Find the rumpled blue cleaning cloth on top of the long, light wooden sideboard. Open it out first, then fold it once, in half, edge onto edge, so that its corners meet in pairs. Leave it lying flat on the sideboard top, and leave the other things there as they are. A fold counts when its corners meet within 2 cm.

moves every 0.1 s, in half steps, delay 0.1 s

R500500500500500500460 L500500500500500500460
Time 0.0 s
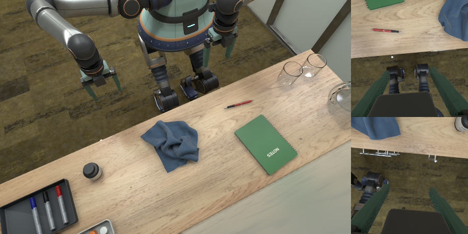C564 R438673357500600501410500456080e391622410 L536659382500600501410500457080e586610432

R502504498498502500460 L498502498498504500460
R506508492494506498460 L496506492496508500460
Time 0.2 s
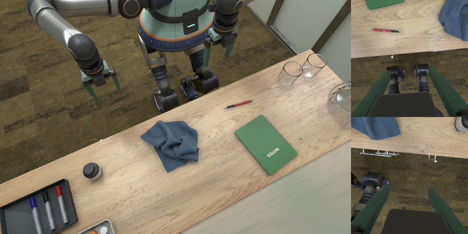C564 R438674357500600500410500457067e391622410 L536660382500600500409500458068e586610432

R512516486486510496461 L492514486494514502464
R520526478478516494500 L488522480492524502500
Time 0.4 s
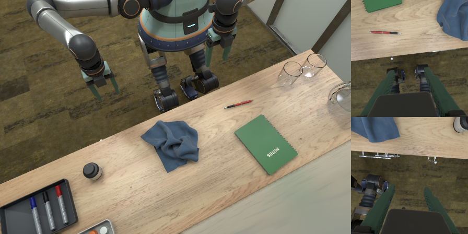C564 R439675355501600495408499460049e390625410 L535661380499600498408498462050e586611431

R524532472474520494500 L484528474490530502500
R526532468472520492500 L482528472488532502500
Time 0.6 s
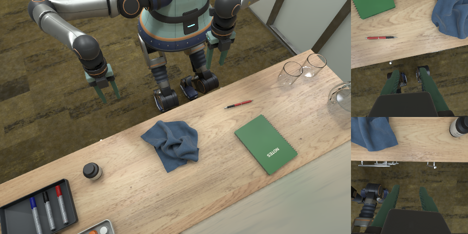C564 R441679352503599486406498467031e389628411 L533664377498600494404497473032e586613430

R528534468472520492500 L484528470486532504500
R528534468472522492500 L484528470486534504500
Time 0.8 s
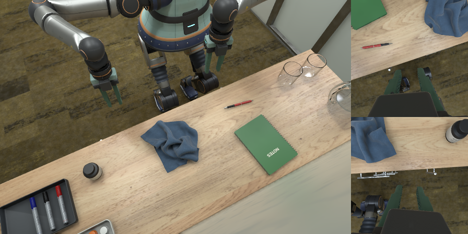C564 R445682349504597475403498474028e388628411 L531667374496599490401494485032e586615429

R528532472476522492500 L484530470486534502500
R526528474482524492500 L482530472486532502500
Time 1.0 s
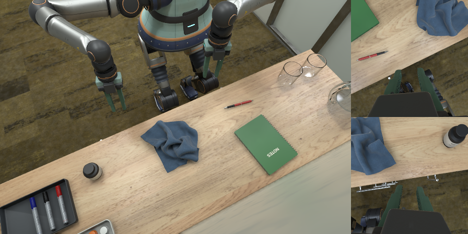C564 R448686346505594466401499483028e388630411 L530670371493599485400493498032e586618428

R522522478490526494500 L484528472486532504500e504520494
R518518484500530494500e523628452 L484528472488532504500e504518496
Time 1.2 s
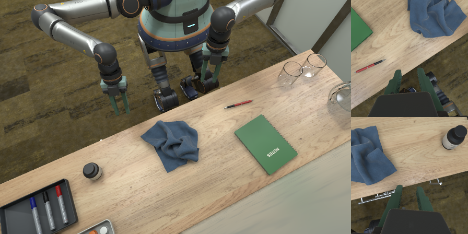C564 R450689344504592462400501492028e389638407 L528673368490598481401492511032e586620428

R514514486508534494500e543632445 L484530470486532502500
R516512488512534494500 L482530472486532502500
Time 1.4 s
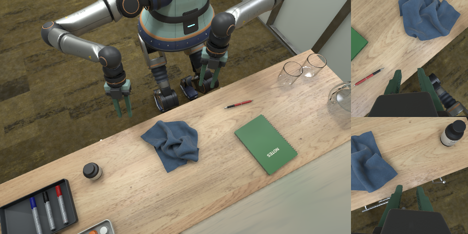C564 R452690342501593464400503505028e393652401 L526677365487597478403492523032e586623427

R518512490514534496500 L484528472486534504500
R518512490514534496500e541534461 L484528470486534504500
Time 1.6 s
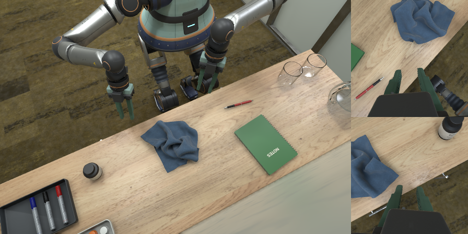C564 R454692341499595469402505518028e399660396 L524680362483595475407493536032e587626426

R518512490512532496500e535512467 L484528470488532502500
R516512490512532494500e532508471 L482528472488532502500
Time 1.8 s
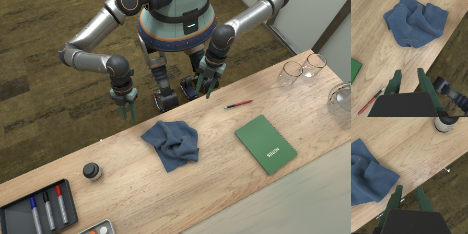C564 R456693340496596474405505530028e403661392 L523683358479594473412494547032e586629425

R518512490512534494500e530504472 L482530470486532504500
R518512490512534494500e528498474 L484530472486532504500
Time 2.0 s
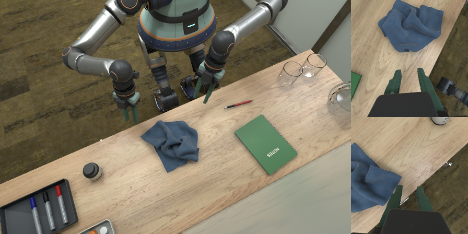C564 R458694339495598479410505542028e406662389 L521686355474592471419495558032e586633424

R518514488512534494500e526498476 L484528472486532502500
R520522486510534494500e522496480 L482528470486534502500
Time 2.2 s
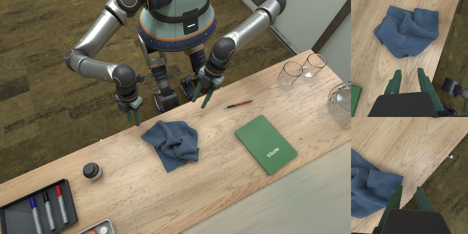C564 R460696338495599484416504554028e409662387 L519689352470591470426498568032e585636424

R520530484504532496500e520500484 L484528470488532504500
R522538482500532498500e520502486 L484528474488530504500
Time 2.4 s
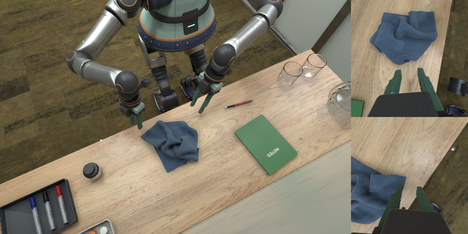C564 R462699336494599487424504564028e412662385 L517692349465589470435500576032e583640423

R520536484498526498500e516506490 L488522478488524502500
R514528488498518500500e512506494 L492514484492518502500
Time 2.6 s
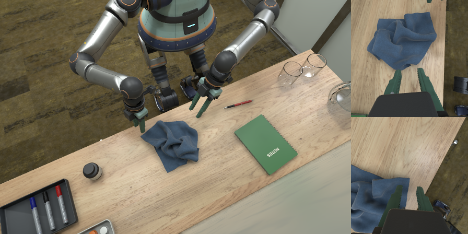C564 R464703334493599487431504572028e414662384 L516695346461587470443503582032e582643422

R508516494498510500500 L494508492496510500500
hold
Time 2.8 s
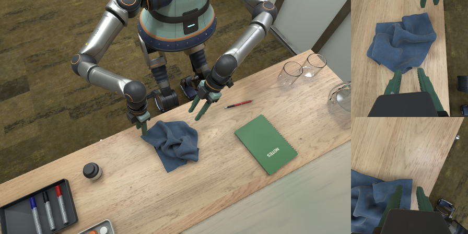C564 R466705334493599487434505575028e415663383 L515696345460587470447504585032e580644422

hold
R500502500
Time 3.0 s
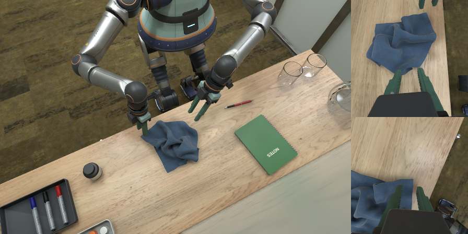C564 R466705334493599487434505575028e415663383 L515696345460587470447504585032e580644422

R502516500
R504534502
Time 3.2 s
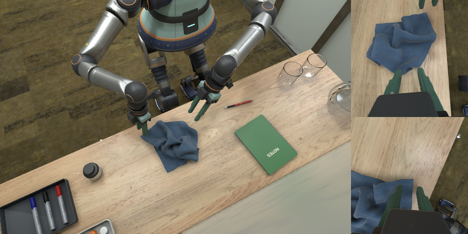C564 R466706333493599487434505575028e415663384 L515696345460587470447505585032e580644422

R504548502
R504550502
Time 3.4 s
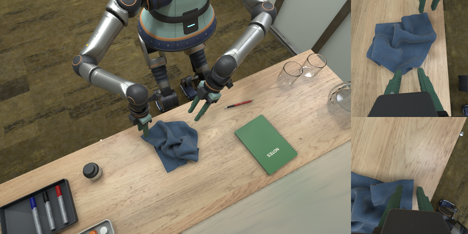C564 R466711334493599487434505575028e415665384 L515696345460587470447505584032e580644422

R502538502500502500500
R502522500
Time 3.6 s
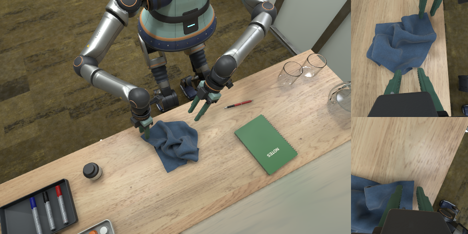C564 R466716334492599487434505575028e415666385 L515696345460587470447505584032e580644422

hold
R500502500
